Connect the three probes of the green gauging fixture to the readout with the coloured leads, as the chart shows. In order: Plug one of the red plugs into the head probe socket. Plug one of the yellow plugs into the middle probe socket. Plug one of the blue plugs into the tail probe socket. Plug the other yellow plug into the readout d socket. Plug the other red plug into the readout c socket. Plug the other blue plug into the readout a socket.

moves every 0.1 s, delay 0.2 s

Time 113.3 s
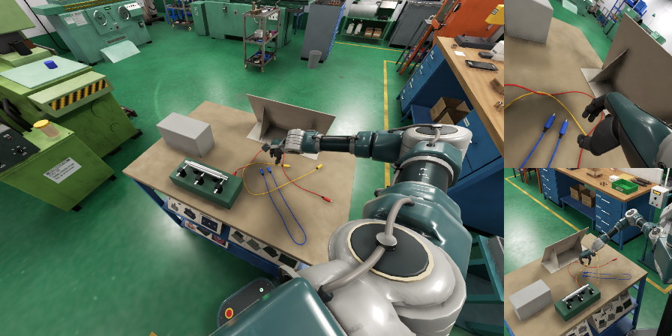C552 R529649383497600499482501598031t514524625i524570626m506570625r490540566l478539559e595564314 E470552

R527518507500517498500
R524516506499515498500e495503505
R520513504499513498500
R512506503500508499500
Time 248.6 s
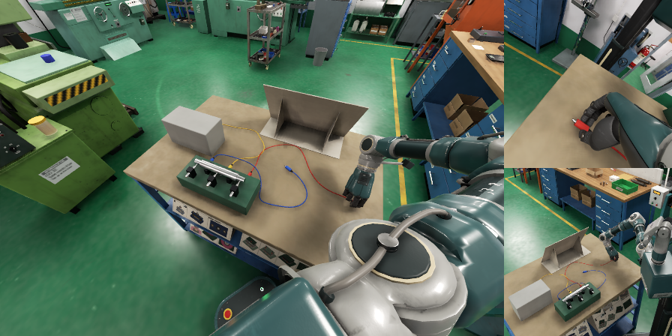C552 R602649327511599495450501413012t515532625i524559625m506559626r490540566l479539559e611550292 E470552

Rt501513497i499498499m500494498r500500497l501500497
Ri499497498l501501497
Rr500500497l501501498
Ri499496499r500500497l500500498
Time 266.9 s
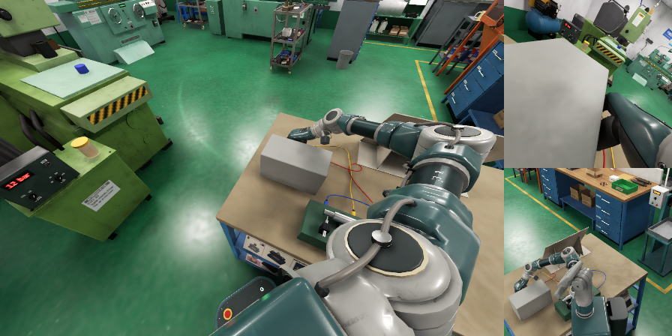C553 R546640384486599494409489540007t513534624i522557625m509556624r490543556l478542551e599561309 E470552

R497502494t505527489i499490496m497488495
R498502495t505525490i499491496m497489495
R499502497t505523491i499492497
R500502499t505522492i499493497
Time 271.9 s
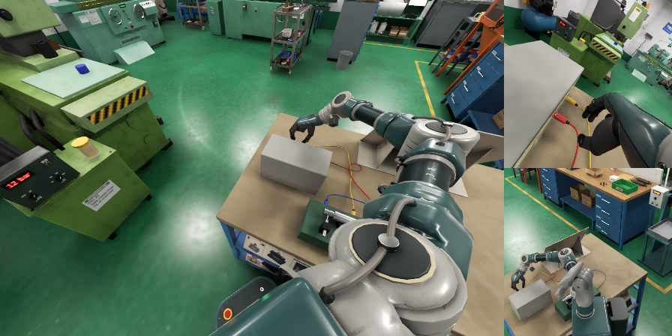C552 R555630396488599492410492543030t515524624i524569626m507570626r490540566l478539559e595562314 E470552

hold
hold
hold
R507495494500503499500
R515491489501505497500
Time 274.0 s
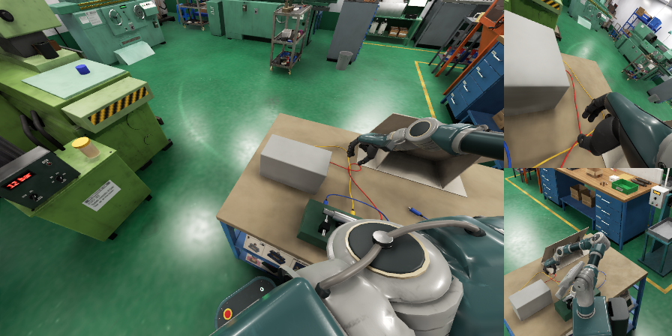C552 R602621358495600498467500594030t515524624i524569626m507570626r490540566l478539559e616531266 E470552

R522503477500518501500
R522503478500519501500
R522504479500519501500
R523506479499518501500
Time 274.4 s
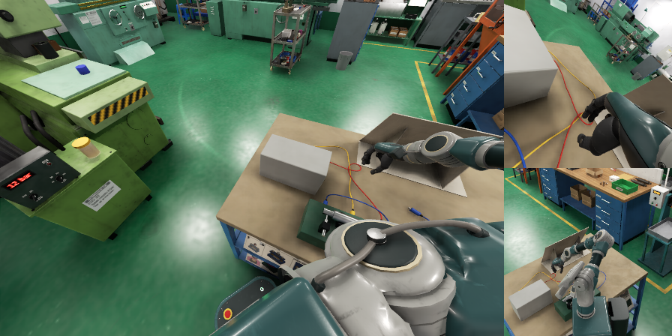C552 R612622349494600500492500600030t515524624i524569626m507570626r490540566l478539559e614524260 E470552

R523507480500518501500
R524507480500518500500
R525506480500518500500
R526505480500518501500
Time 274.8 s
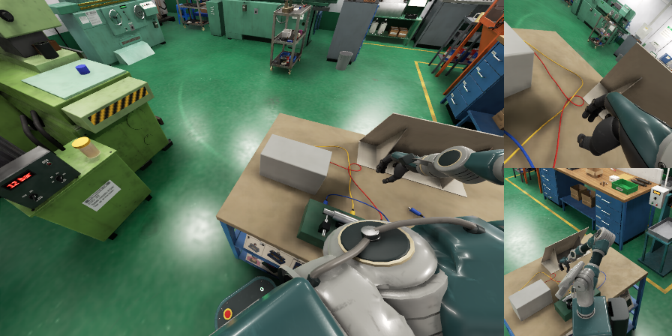C552 R623625339492600502522500598030t515524624i524569626m507570626r490540566l478539559e611516259 E470552

R528508479500519501500
R530512478500519501500
R531515478500518501500
R531517478500518501500
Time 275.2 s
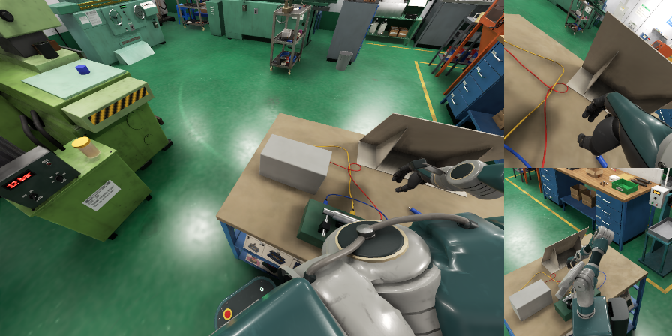C552 R635628331491600504546500589030t515524624i524569626m507570626r490540566l478539559e610515260 E470552

R532519477500518501500e504513511
R532519478500518501500
R527516483500515500500
R520511488500511500500
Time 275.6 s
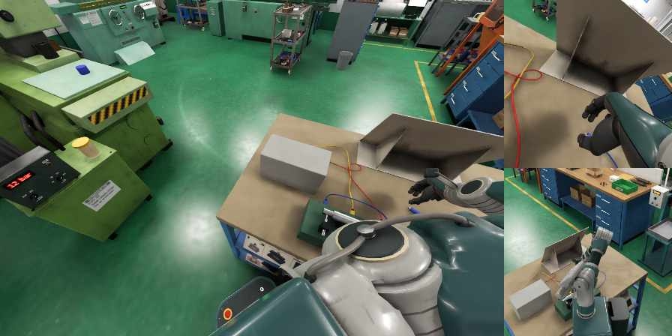C552 R647634323490599507565501576030t515524624i524569626m507570626r490540566l478539559e611518262 E470552

R510506494
R503501498500502500500
hold
hold
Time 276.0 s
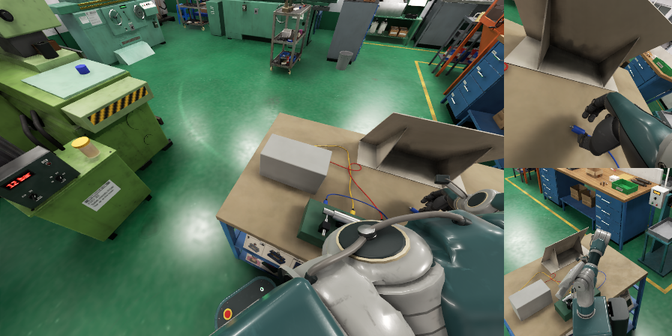C552 R656639317491599509576502564030t515524624i524569626m507570626r490540566l478539559e613521264 E470552

hold
hold
R498500501
R497500502
R497500502
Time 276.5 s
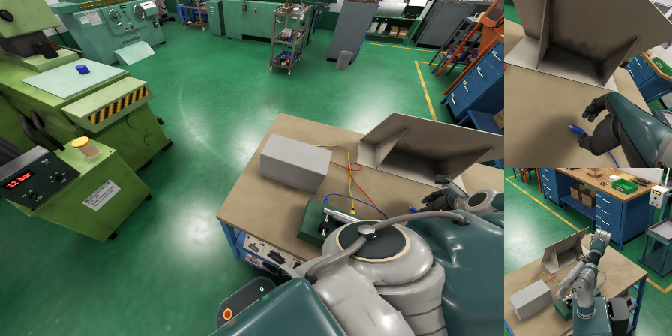C552 R656639317491599509577502564030t515524624i524569626m507570626r490540566l478539559e613521264 E470552

hold
hold
hold
R499501500
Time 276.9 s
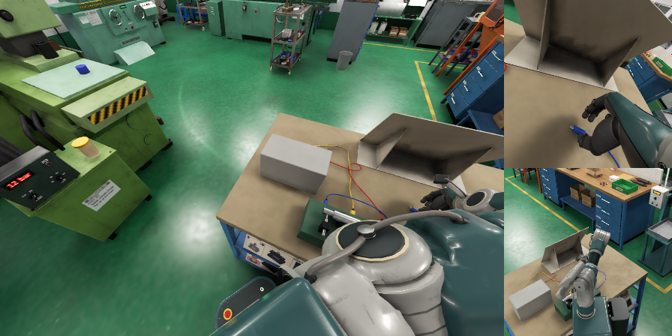C552 R655639318491599509577502564030t515524624i524569626m507570626r490540566l478539559e613521265 E470552

R499503499500499500500
R500504498499498500500
R500504497
R500504498500498499500
R500505499
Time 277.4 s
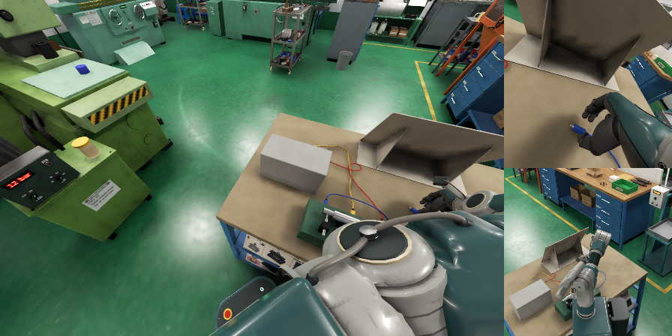C552 R656641317490599508576502565030t515524624i524569626m507570626r490540566l478539559e613523264 E470552

R501504499500499500500
R500504500500499500500
R500504500
R499504500
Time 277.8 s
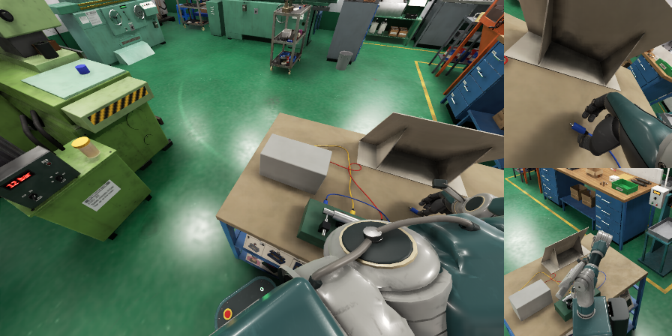C552 R657643317490599508574502567030t515524624i524569626m507570626r490540566l478539559e614525262 E470552

R498504500
R498505499
R499505499
R499505500
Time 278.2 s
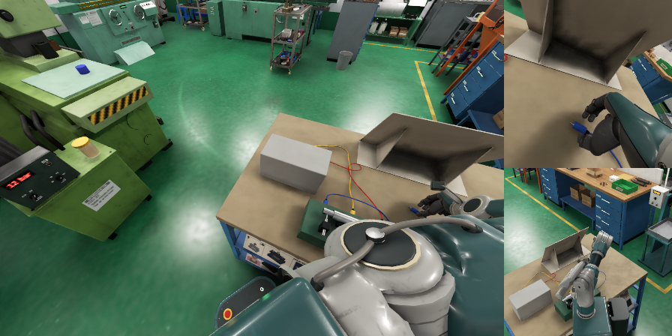C552 R657645317491599508574502567030t515524624i524569626m507570626r490540566l478539559e615527262 E470552

R498504500
R498505500
R498505500
R498505501
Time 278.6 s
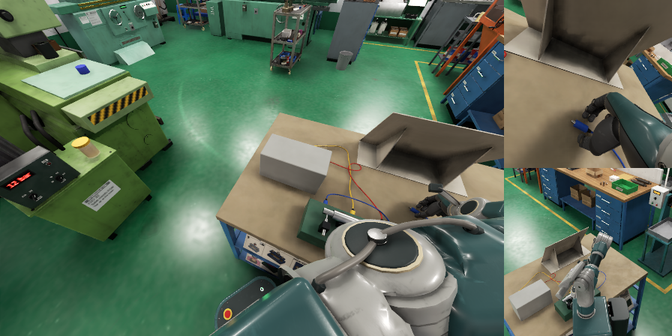C552 R657647316491599508574502567030t515524624i524569626m507570626r490540566l478539559e615529262 E470552

R498505501
R498505500
R498499500
hold
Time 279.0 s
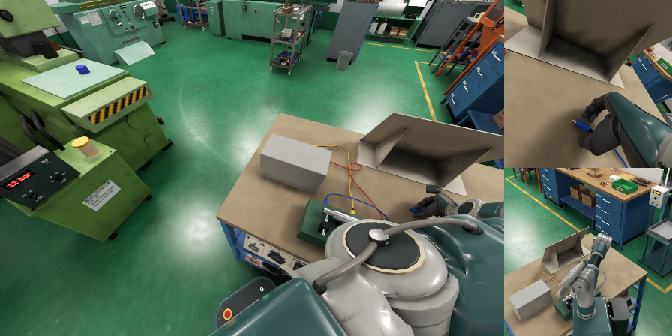C552 R657649317491599508574501567029t515524624i524569626m507568624r490540566l478539559e616531263 E470552

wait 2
Rm499501501
hold
Rt500506500i500494500m500495500
hold
Ri500493500m500494500
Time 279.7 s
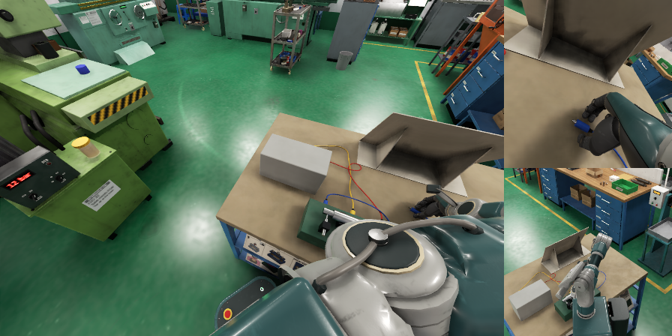C552 R657649317491599508574501567030t515524624i524569626m506569625r490540566l478539559e616530263 E470552

R498499500t500505500i500493500m500495500
Rt500504500i500493500m500495500
Rt500505500i500493499m500495500
Rt501500500i500498499m500495500
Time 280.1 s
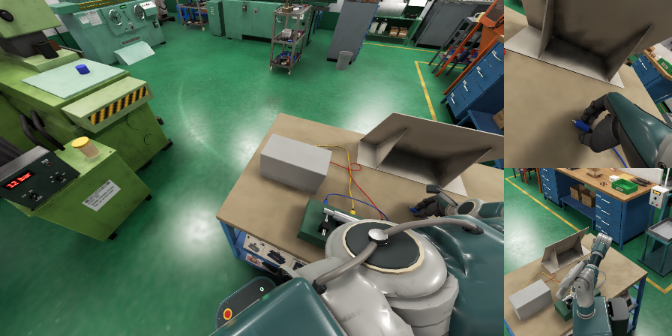C552 R657649316491599508574502567016t515531625i524561626m506563625r490540566l478539559e616530263 E470552

R498500500t501502499i500497499m500499500
Rt501507498i499496499m500499499r500500499
Rt501513496i499494498m500498498r500500497l501500497
Rm500497498
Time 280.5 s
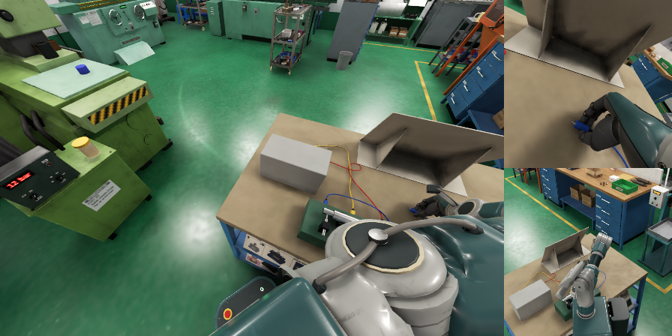C552 R657649316491599508574502567012t515531625i524557626m506559626r490540566l478539559e616530263 E470552

Ri498493498m500496498r500500497
R499500501r500500497l501500498
Rl500500498
R498501500r500500497l500500498
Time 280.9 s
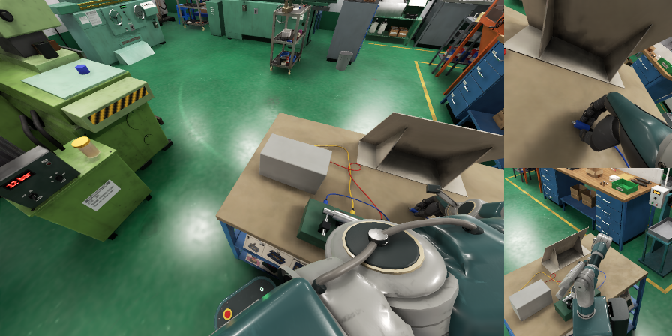C552 R657649316491599508574502567010t515533624i524557626m507559625r490540563l479539557e616530263 E470552

Rr500501497l500500498
R498500500
Rr500501497l500501498
hold
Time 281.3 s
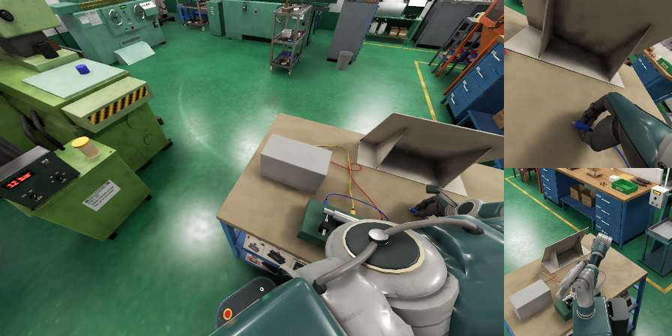C552 R657649316491599508574502567010t514533624i524557626m507559625r490540559l479540554e616531263 E470552

hold
Rr500501499l500501499
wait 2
R498495501500499500500t502515496i499491497m499493498r500502499
R497488501500497500500t502516495m499493497
R496479502500495500500
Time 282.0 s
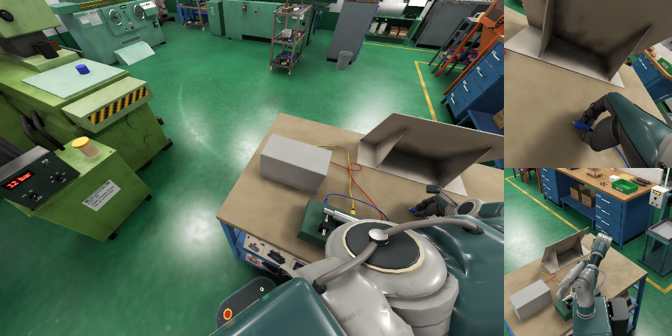C552 R657649316491599508574502567010t514533624i524557626m507559625r490542557l478541552e616530263 E470552

R493474503500492500500t503516495
R490472506500489499500
R486474508500487499500
R483477511500485499500
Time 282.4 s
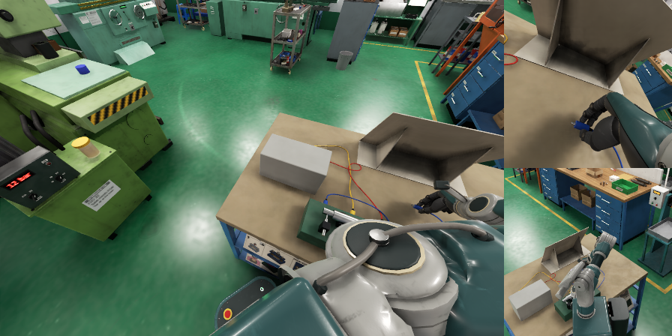C552 R655640317490599507568502573009t514534624i525557626m506559625r490543556l478541551e615527257 E470552

R481480514500484499500
R478483515500483499500
R476486516500483499500i497491496
R475490516501482499500
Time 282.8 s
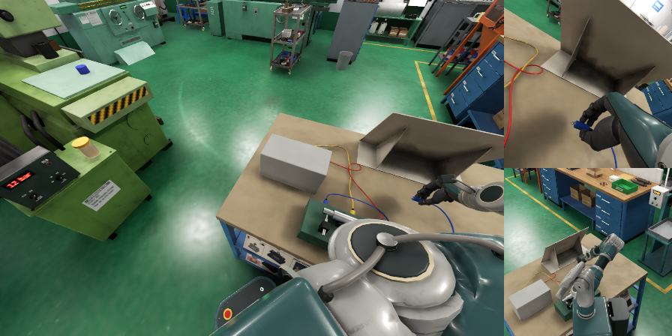C552 R649632322491599504551501586009t514534624i525557626m506559625r490543556l478541551e614527246 E470552

R474493516500482500500
R474496516500482500500e504522496
R473496516500482499500
R472497516500482499500
